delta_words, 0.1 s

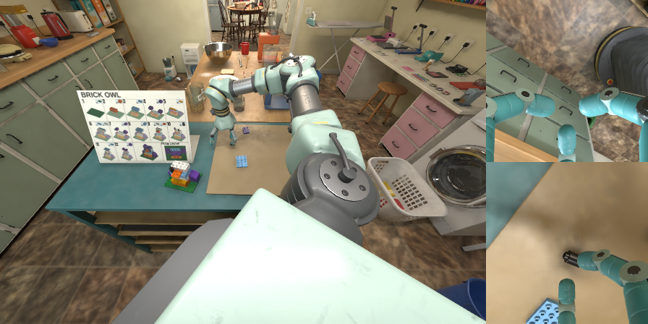R -62 525 575, 12 99 3, 97 -12 19, 73, tips 0 -91 142, 18 10 146, -18 10 147. L -522 339 -223, 0 100 0, 41 0 91, 27, tips 0 22 133, 18 -11 133, -18 -10 133. Base. Head -54 50. Camera 1432, 0 77 64, 100 0 0

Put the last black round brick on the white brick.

R right 2 down 5 tipaway 0 open 11t500482488i500500500m500500500 L right 0 close 1t500500500i500501500m500500500 B500500500
